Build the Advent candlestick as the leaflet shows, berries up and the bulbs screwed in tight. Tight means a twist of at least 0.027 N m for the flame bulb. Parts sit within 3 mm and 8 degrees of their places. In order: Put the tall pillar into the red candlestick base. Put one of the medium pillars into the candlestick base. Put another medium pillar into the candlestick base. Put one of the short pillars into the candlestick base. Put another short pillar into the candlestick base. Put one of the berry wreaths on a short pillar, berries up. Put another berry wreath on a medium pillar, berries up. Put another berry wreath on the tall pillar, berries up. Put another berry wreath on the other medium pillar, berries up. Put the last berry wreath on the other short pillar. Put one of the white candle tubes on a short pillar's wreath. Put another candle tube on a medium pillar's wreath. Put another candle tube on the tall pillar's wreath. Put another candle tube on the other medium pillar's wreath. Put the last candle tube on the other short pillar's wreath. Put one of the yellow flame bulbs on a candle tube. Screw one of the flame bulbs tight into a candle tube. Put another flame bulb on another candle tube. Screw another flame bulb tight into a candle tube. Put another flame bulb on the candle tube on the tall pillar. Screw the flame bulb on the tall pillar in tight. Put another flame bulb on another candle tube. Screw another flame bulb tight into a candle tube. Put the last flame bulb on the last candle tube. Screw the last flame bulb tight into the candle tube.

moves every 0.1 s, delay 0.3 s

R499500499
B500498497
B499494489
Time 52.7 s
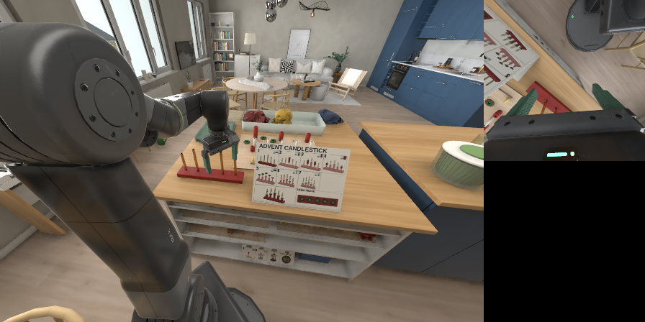C539 R483601367500600500426500432110e464513281 E458538

B499489479
B498483468
B497477458
B497472449
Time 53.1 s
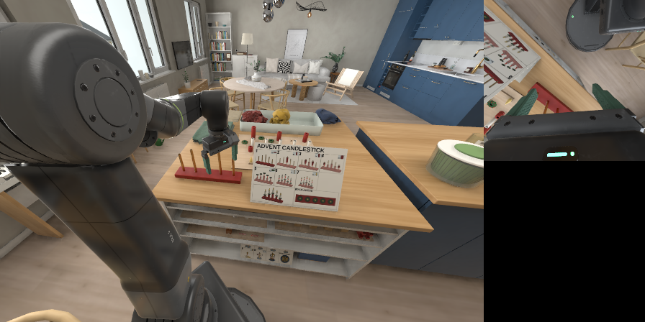C539 R483601367500600500426500432110e464513281 E458538

B496468440
B495464433
B494461428
R501499500 B494459424
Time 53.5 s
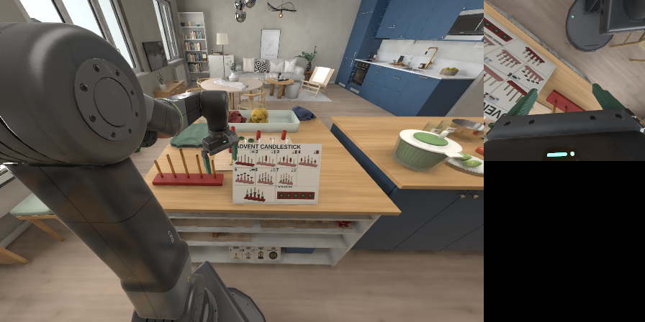C539 R483601367500600500426500432110e463513280 E458538

B494458421
B493457420
B493457420
B493458422
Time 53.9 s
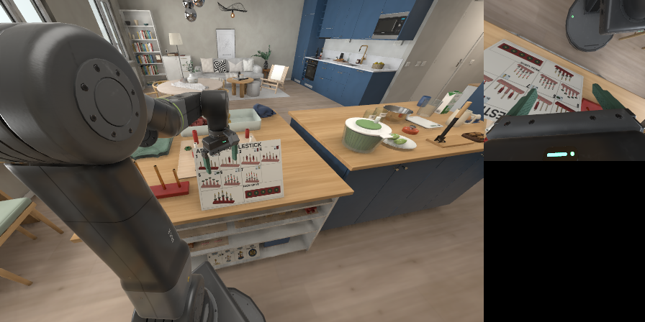C539 R483601367500600500426500432110e462513280 E458538

B494460425
B495463430
B495466436
B496470443
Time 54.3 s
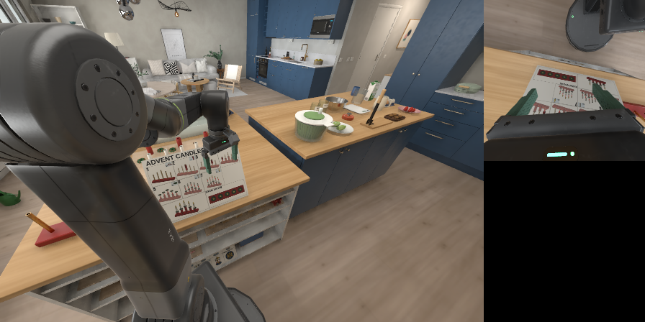C539 R483601367500600500426500432110e464513281 E458538

B497474452
B498479461
B498484471
B499490482
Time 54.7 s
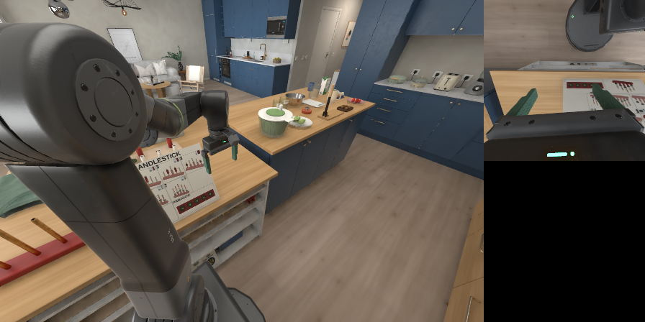C539 R483601367500600500426500432110e462513280 E458538

B501496493
B509500499
B524501501
B540500500
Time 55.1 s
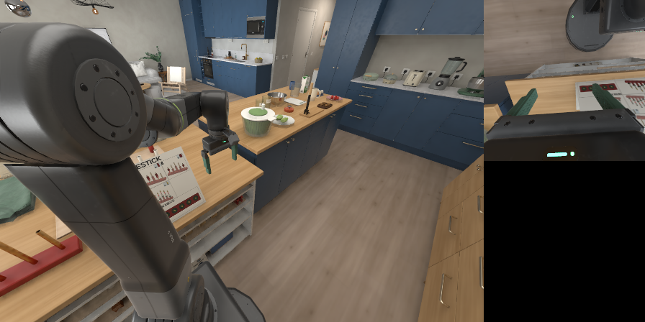C539 R482601367500600500426500432110e464513281 E458538

B549500500
B549500501
B542500501
R501499497 B528500500
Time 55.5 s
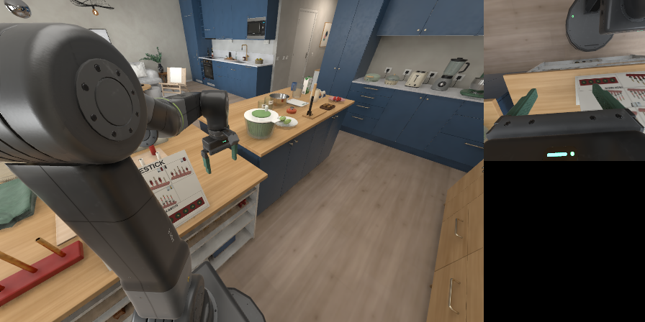C539 R482601368500600500426500432110e466513280 E458538

B512500500
hold
hold
hold
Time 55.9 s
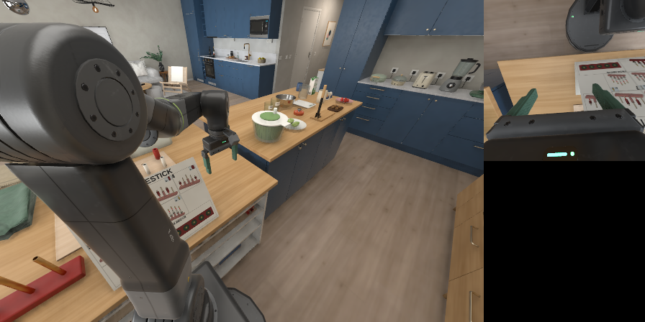C539 R483602367500600500426500432110e466514280 E458538

hold
hold
hold
hold
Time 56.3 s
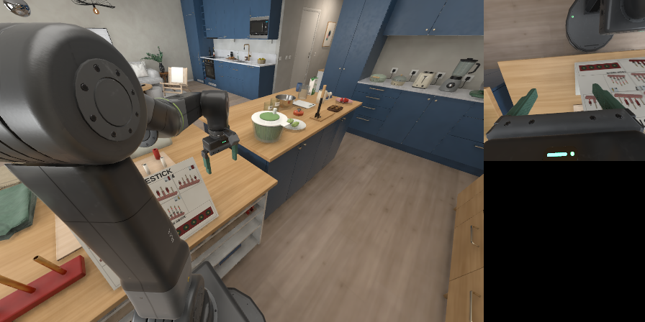C539 R483601367500600500426500432110e464513281 E458538

E509500
E532501
E565502
E598504
E624505
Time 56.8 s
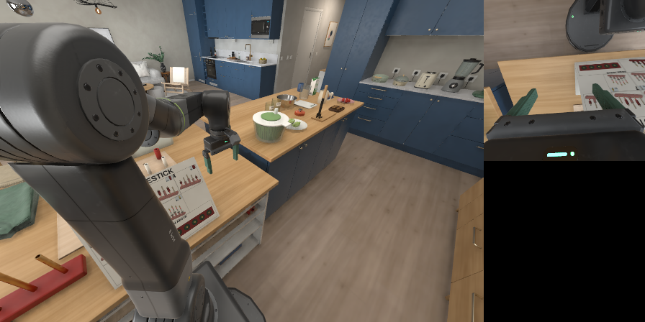C539 R488601368500600500424500435110e466513283 E460538

E637505
E636505
E620504
E592503
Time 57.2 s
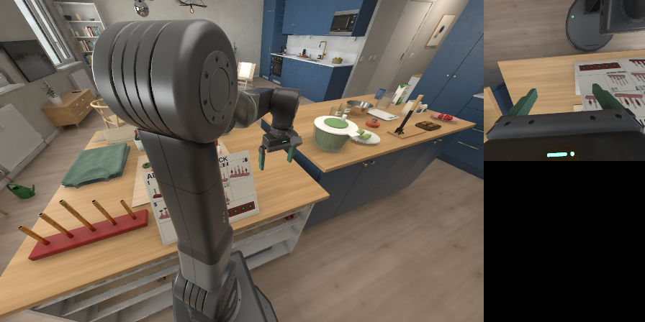C540 R544601363500600500405500469110e491513293 E483539

E556502
hold
hold
hold
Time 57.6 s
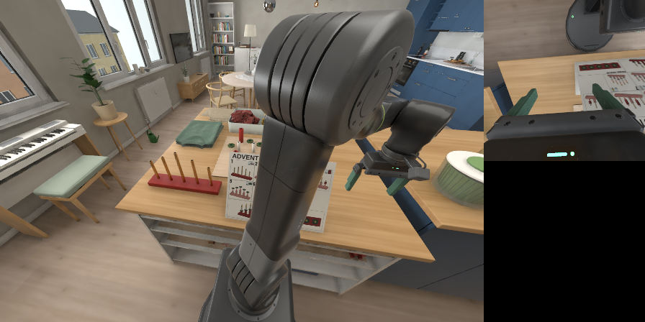C541 R603601328500600500402500518110e524513291 E511540

hold
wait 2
R497499504500498500460
R495499509499496500460
R492498515498492500460
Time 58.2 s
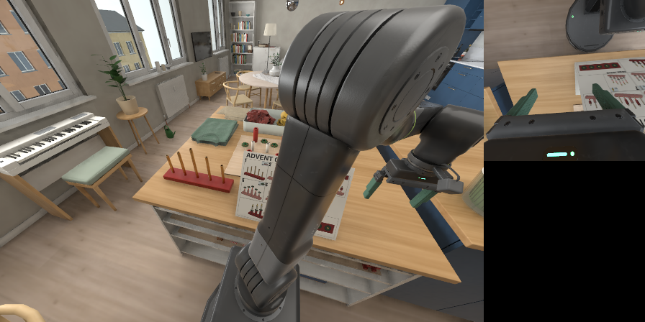C541 R609600321500600500403500524110e527513290 E515540

R489497522498489500460
R485496529498486500468
R483495534497483500500
R481495537496482500500
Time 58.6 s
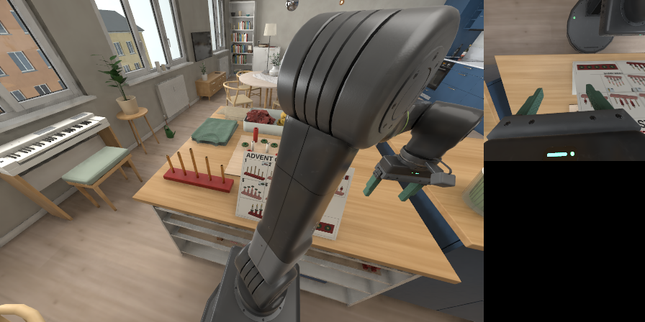C541 R607600326500600498401500516074e527513290 E515540

R481496538497482500500
R482496538497481500500
R482497537497481500500
R482498537497481499500
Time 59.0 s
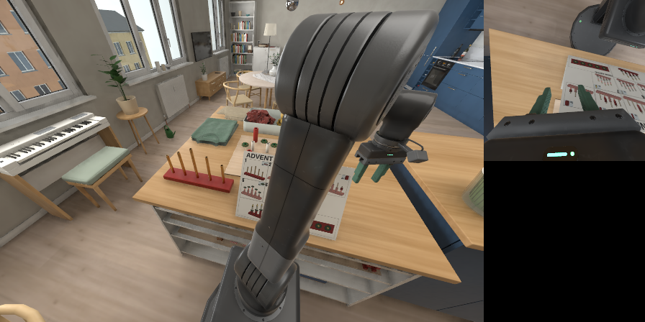C541 R600598341501600493400500491053e527513293 E515540

R483498537497482499500
R482499538497482499500
R482500539498481499500
R482500539498481498500
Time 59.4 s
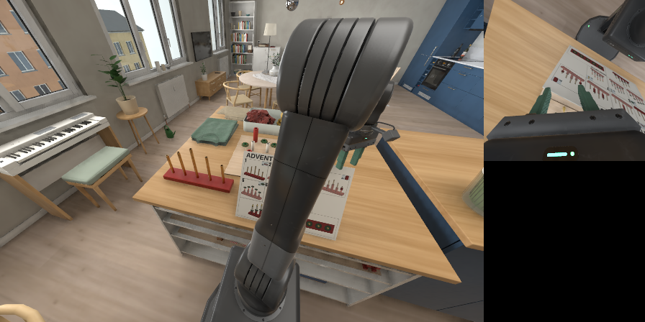C541 R592597357505599489407500463053e528514298 E515540

R482501539498482498500
R482503538498482498500
R482506537498481498500
R482509537498481497500
